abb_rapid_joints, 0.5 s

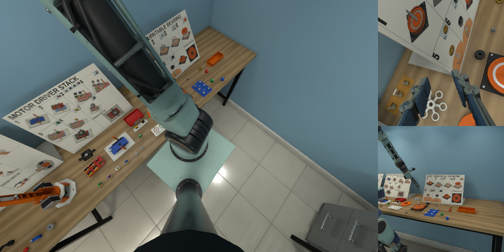R joints -10 28 -19 128 -70 18 -57, 474 -170 166, 26 -45 -85, -88 -47 -2, 44. Torso joints 405. Base. Camera -44 92 735, 23 -28 -93, -78 -63 0
MoveAbsJ [-10.3,28.0,-19.1,127.9,-69.5,17.6,-57.5], vmax, fine, tool0;
g_MoveTo 44.5;
Set_torso [404.8];
Set_base [0.0,0.0,0.0];

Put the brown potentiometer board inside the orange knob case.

MoveAbsJ [9.4,32.9,0.1,118.4,-56.6,17.3,-89.7], vmax, fine, tool0;
